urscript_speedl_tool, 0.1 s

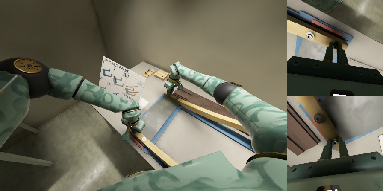R 201 543 503, 0 100 -1, -85 0 -52, 19. L -51 541 210, 0 100 -1, -88 1 48, 12. Base. Head -14 49. Camera 610, 0 75 66, 100 0 0

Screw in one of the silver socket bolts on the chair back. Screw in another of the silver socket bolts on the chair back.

speedl(in_tool([0.001, -0.001, 0.010, 0.00, 0.00, -2.07]), a=5) # right
rq_move(232) # right
speedl(in_tool([0.012, 0.003, 0.010, -0.05, 0.02, -2.15]), a=5) # left
rq_move(192) # left
set_base([0.000, 0.000, 0.00])
set_head([0.00, 0.00])
